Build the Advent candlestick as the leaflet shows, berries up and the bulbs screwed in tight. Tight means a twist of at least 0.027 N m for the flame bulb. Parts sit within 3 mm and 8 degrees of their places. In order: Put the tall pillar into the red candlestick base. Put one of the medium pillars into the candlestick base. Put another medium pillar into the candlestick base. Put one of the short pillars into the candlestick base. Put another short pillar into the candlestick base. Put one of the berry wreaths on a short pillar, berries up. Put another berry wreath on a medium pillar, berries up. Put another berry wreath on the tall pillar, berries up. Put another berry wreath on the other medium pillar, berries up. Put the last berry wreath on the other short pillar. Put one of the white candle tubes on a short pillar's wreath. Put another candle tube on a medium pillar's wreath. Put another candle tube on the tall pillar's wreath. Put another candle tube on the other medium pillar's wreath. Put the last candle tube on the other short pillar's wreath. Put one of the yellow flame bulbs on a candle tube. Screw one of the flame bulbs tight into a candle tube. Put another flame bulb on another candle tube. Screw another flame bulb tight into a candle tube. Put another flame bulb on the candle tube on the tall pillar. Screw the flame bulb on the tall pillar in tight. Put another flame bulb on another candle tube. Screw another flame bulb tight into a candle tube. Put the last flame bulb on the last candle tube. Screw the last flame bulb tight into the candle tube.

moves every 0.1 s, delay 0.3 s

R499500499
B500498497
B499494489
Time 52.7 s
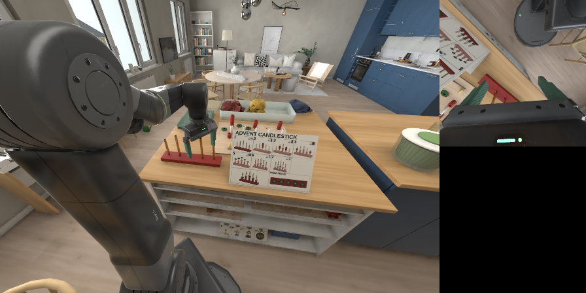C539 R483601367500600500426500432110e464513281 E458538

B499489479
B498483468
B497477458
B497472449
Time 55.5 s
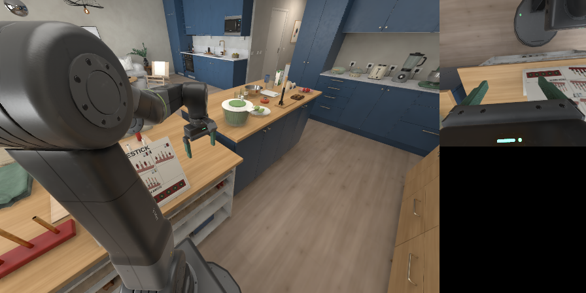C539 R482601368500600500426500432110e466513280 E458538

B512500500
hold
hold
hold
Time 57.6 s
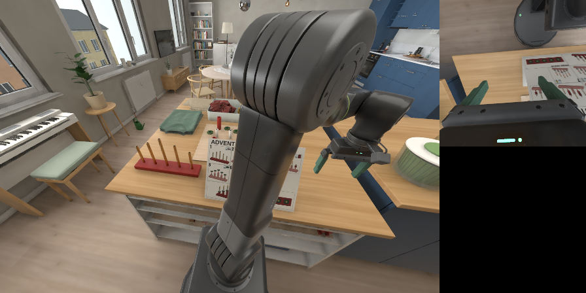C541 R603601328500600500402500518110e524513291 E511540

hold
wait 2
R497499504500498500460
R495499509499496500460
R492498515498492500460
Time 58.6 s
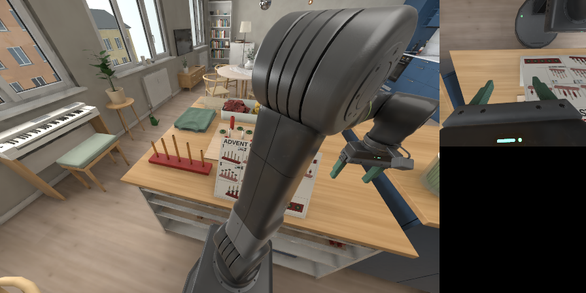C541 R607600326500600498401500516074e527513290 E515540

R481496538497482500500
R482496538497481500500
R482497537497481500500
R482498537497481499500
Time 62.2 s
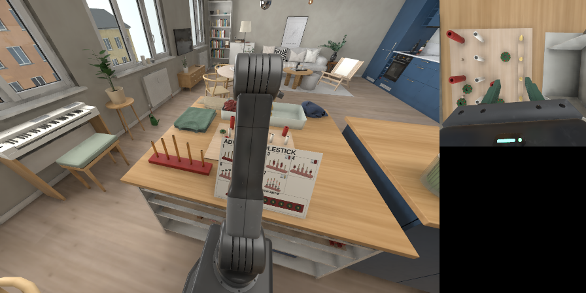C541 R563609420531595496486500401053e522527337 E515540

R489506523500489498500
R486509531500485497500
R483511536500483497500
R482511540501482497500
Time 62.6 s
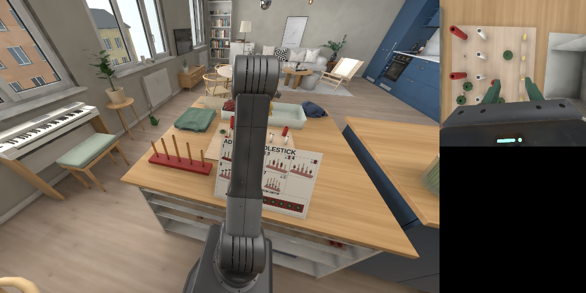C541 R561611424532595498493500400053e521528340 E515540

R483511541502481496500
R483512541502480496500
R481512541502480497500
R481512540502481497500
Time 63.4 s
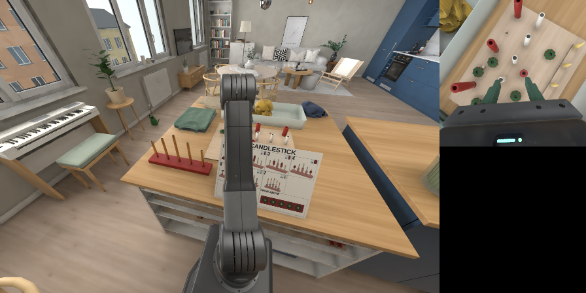C541 R546621457537591518544500410053e513543358 E515540

R482512541503481498500
R482512539504481498500
R482510536504482498500
R483508533503484499500
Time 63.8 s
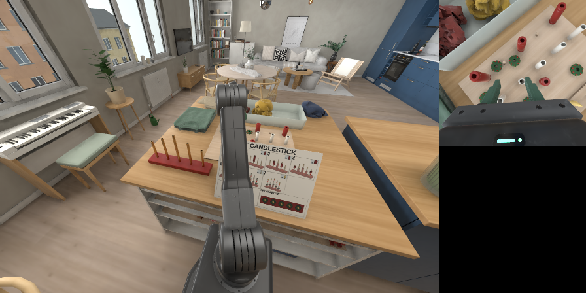C541 R537627474534589531567499426053e510553367 E515540

R486507530503487499500
R490507524503489499500
R492506517502491499500
R495505510501494500500
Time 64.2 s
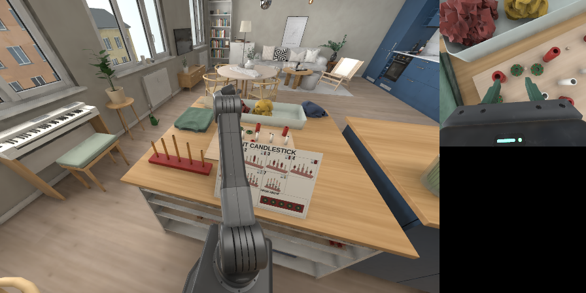C541 R529632490527587542584500446053e508565375 E515540

R496504505501497500500
R498503501
hold
R501499499
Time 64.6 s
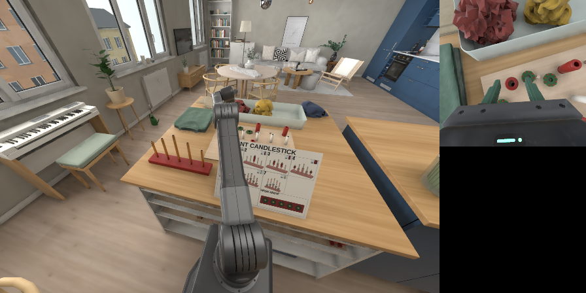C541 R525635499522585547591500458053e507574379 E515540

hold
hold
hold
hold
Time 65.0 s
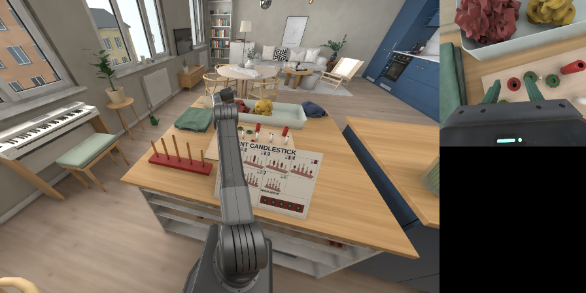C541 R525636499522585548591500458053e506575380 E515540

hold
R501499498
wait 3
R502504499
R503512500
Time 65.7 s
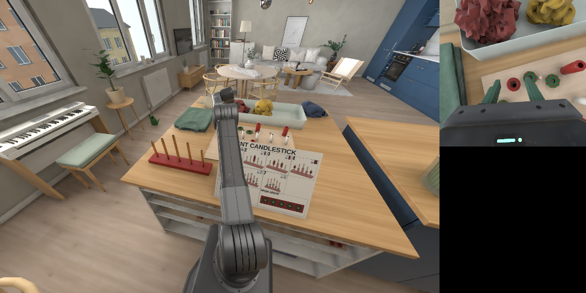C541 R525636499522585548591500458053e506575380 E515540

R503521501
R501525501
R501521500
R501512499
R501504499
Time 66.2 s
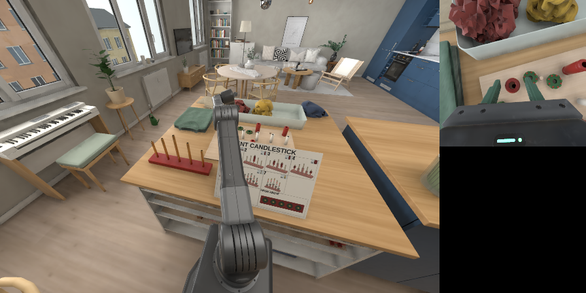C541 R525641500522585548591500458053e507577381 E515540

R500501499
hold
R500499498500500500472
hold
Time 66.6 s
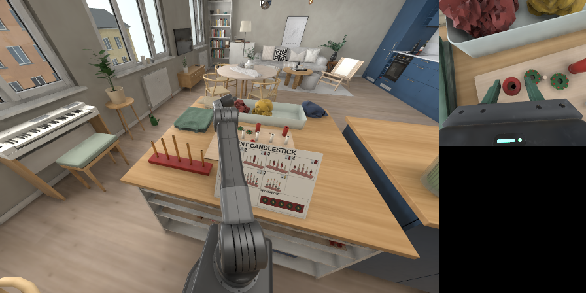C541 R526648500522585548591500458053e507579382 E515540

hold
R501498499
hold
hold
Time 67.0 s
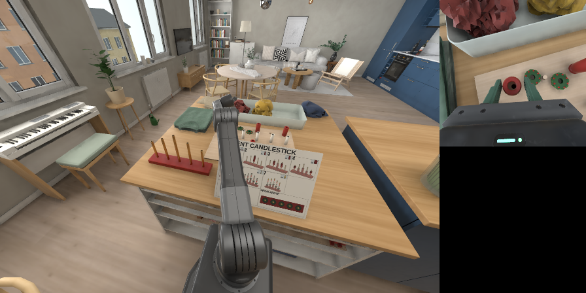C541 R525648500522585548591500458037e507579382 E515540

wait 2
R500495499
R500490499
R500483499
R501478499
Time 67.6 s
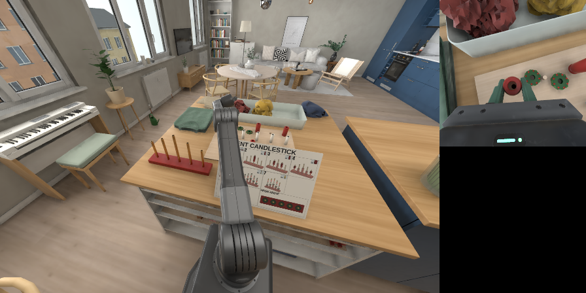C541 R526647500522585548591500458034e507579382 E515540

R501478499
R501483498
R501491498
R501496499
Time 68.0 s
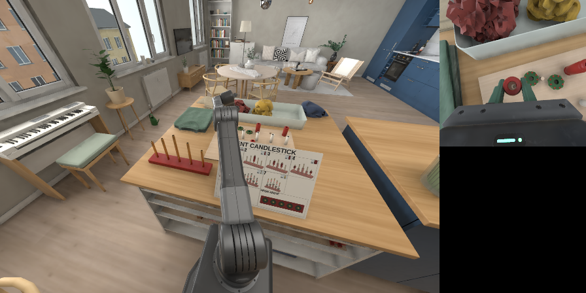C541 R526640501522585548591500458034e507578381 E515540

hold
hold
R496496493
R491493486500499500500
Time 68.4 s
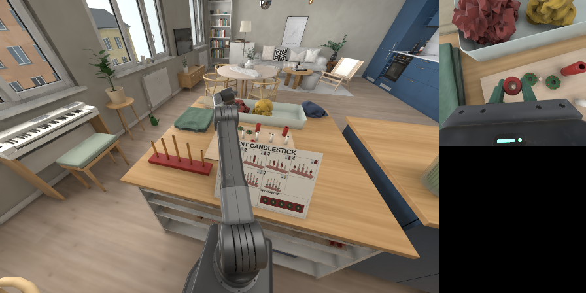C541 R526637501522585548591500458034e507577381 E515540

R483487477
R476483470500499500500
R470479464500499500500
R467478460500498500500
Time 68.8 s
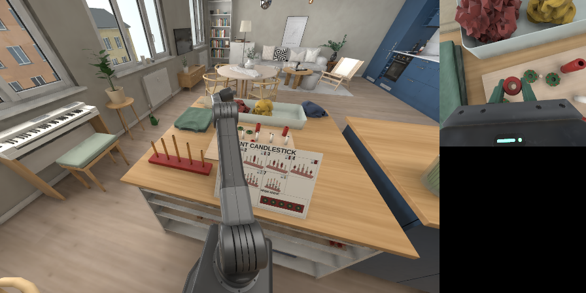C541 R523636497522585548591500459034e506572378 E515540

R466478458
R467477458499499501500
R466478459499499501500
R466479460500498500500
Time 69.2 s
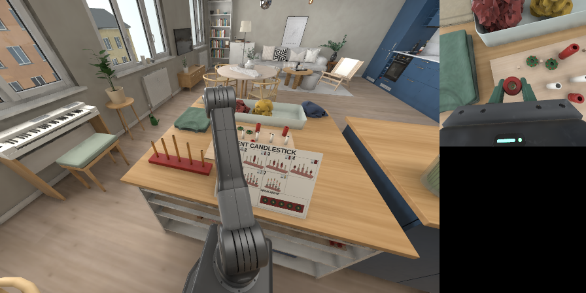C541 R508626479521584549592500461034e500549362 E515540

R466479460
R466478459499499500500
R467478459499499500500
R467478459500498501500
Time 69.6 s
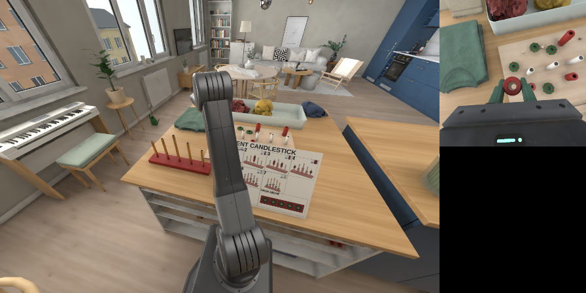C541 R495618464520584550593500463034e496539351 E515540

R466478459
R465478459499498500500
R464478460
R466477460500499500500
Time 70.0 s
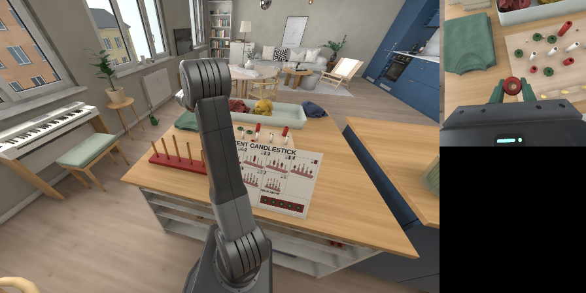C541 R481609447518585550594501465034e493529336 E515540

R467477460500499500500
R467478459500498500500
R466479459
R467479459499499501500
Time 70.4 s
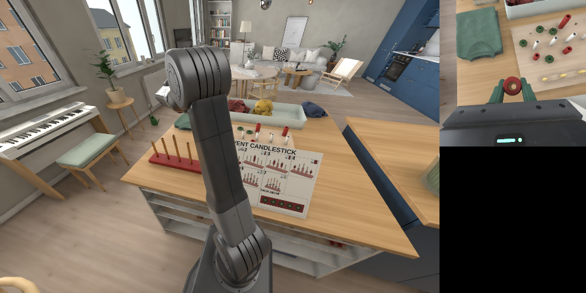C541 R466600430518584550594500467034e492523322 E515540

R470483462499499501500
R473489467500498500500
R478496474
R484502481
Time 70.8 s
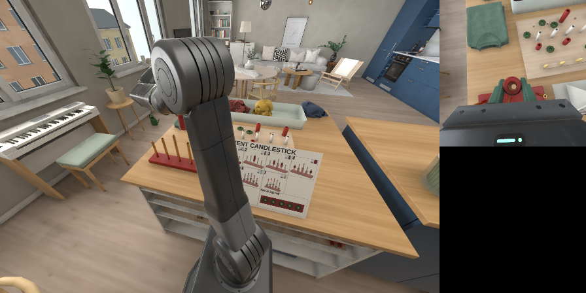C541 R451591412516585551595500469034e492519311 E515540

R492506490
R498507497
R501505500
hold
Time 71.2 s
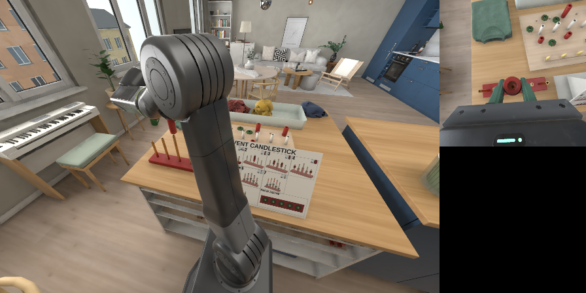C541 R443590402516584551596500470034e492518305 E515540

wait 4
R501500500
hold
hold
R501499500
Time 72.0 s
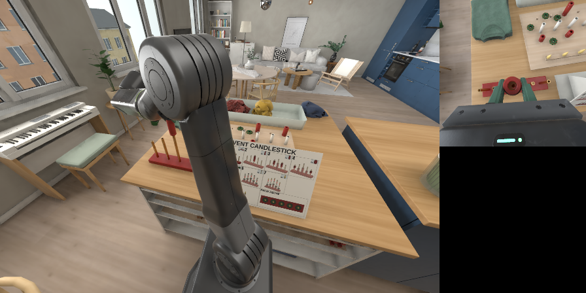C541 R443592402516585551595500470034e491518305 E515540

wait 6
R500502501
R499504502
R499503502
R500502501
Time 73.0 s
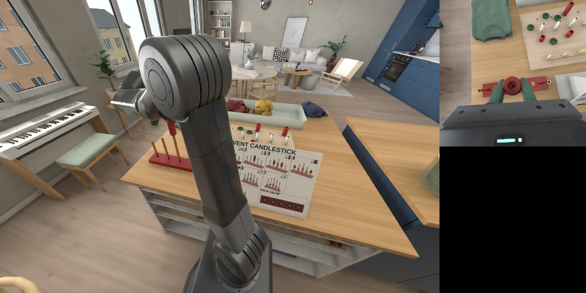C541 R442592402516585551595500470034e491518306 E515540

R501503499
R501505499
R501504499
hold
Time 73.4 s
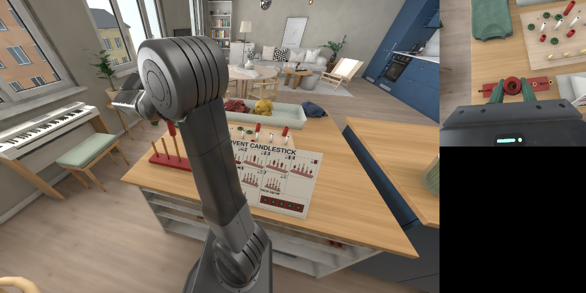C541 R442594403516585551595500470034e490518307 E515540

hold
hold
R501504499
R501511499
R501522500
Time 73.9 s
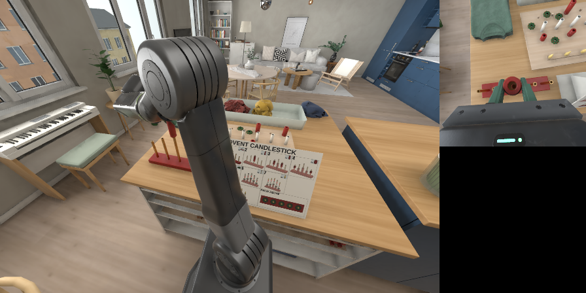C541 R442595403516585551596500470034e489518307 E515540

R500531500
R501537500
R501539500
R501539500
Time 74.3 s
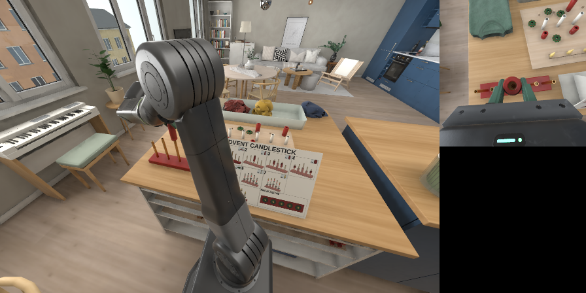C541 R442602403516585551595500470034e488519308 E515540

R501540500
R500541500
R500541499
R500537499
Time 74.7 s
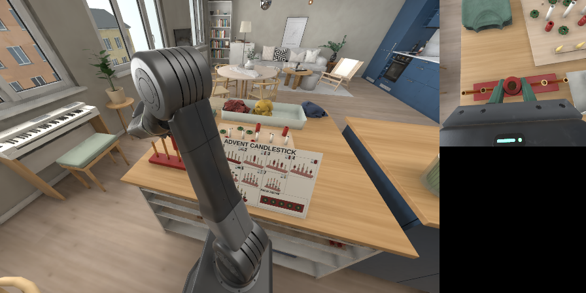C541 R442619403516585551595500470033e483522313 E515540

R499532499
R500523499
R500514499499499501520
R500506499
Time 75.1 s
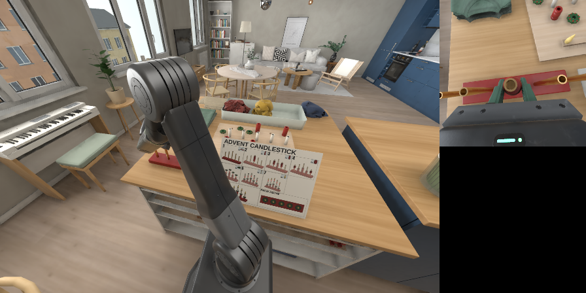C541 R442636403516585551595500470033e476527319 E515540

R501502499500500501500
hold
hold
hold
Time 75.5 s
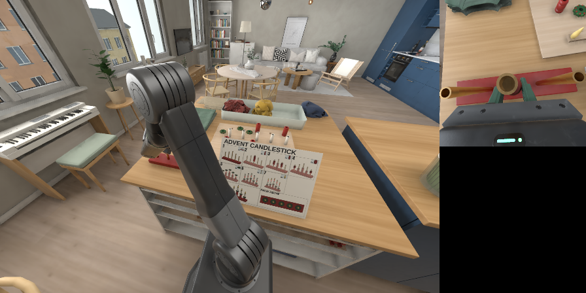C541 R442642403515585550596500471033e474529322 E515540

hold
hold
R501492500
R501484500
R502471503
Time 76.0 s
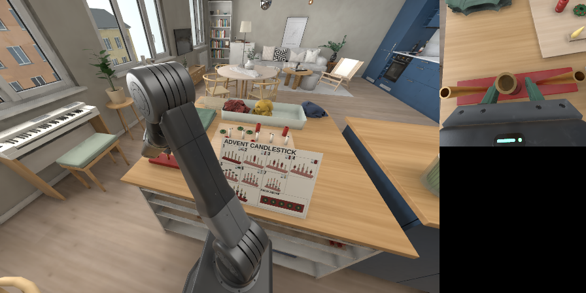C541 R442642403515585551596501471053e474529322 E515540

R503462508
R508460522501501499500
R514466535501502499500
R519477545501502500500
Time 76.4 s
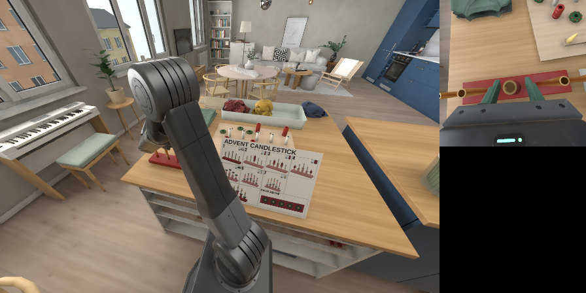C541 R442633404515585551596501471053e477527319 E515540

R521486549501502500500
R521494551501503499500
R520499551502503499500
R520503551
